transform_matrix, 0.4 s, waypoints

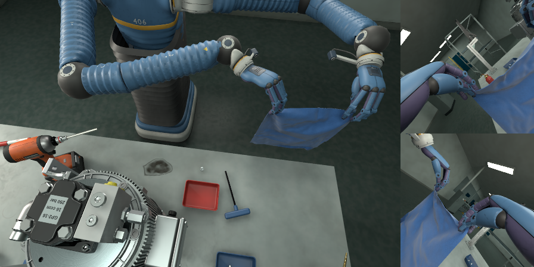R 539 571 282, 43 51 -75, 48 57 67, 0, tips 14 37 144, 20 47 143, 6 47 144, -10 42 137. L 539 796 283, 57 -5 -82, -81 7 -58, 0, tips 13 -39 143, 27 -41 142, 5 -48 144, -11 -42 137. Camera 955 380 837, -46 -5 -88, -13 99 1
right matrix: -0.768 0.477 0.428 0.539 0.641 0.574 0.510 0.571 -0.002 0.666 -0.746 0.282; gripper: 0.000; thumb: 0.014 0.037 0.144; index: 0.020 0.047 0.143; middle: 0.006 0.047 0.144; ring: -0.010 0.042 0.137
left matrix: -0.087 -0.815 0.573 0.539 -0.996 0.070 -0.052 0.796 0.002 -0.576 -0.818 0.283; gripper: 0.000; thumb: 0.013 -0.039 0.143; index: 0.027 -0.041 0.142; middle: 0.005 -0.048 0.144; ring: -0.011 -0.042 0.137

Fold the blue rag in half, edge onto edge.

right matrix: -0.768 0.477 0.428 0.539 0.640 0.574 0.510 0.571 -0.002 0.666 -0.746 0.282; thumb: 0.018 0.067 0.138; index: 0.019 0.031 0.134; middle: 0.005 0.035 0.138; ring: -0.010 0.043 0.137
left thumb: 0.018 -0.070 0.137; index: 0.018 -0.028 0.134; middle: 0.005 -0.036 0.138
